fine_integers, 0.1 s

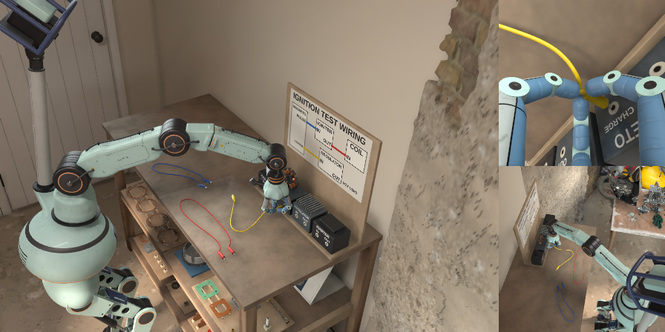R 576 -347 35, 5 0 -100, 100 6 5, 9, tips 0 -11 132, 12 6 133, -11 5 133. Base. Camera -292 -1455 1258, 45 67 -59, 83 -55 1
57612,-34681,3507,21335,22555,600,869,0,-1139,13176,1228,582,13271,-1099,499,13281,0,0,0

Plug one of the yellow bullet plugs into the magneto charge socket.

57685,-34667,3525,21327,22552,605,0,0,-874,13003,664,334,12945,-557,276,12971,0,-3,0
